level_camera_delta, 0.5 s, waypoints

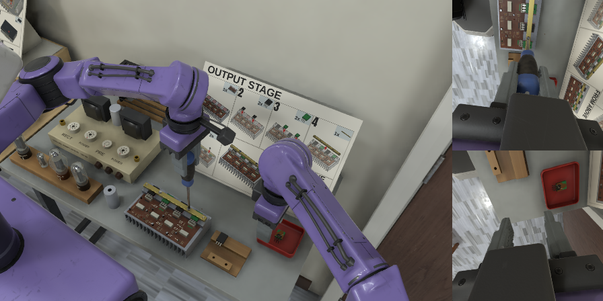R 122 735 422, 0 100 0, 54 0 84, 46. L -55 664 525, -1 100 -1, 61 1 80, 29. Base. Camera 1709, 3 76 65, 100 -4 0

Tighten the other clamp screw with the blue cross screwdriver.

R500500500 L500492501500387500471 B500500500
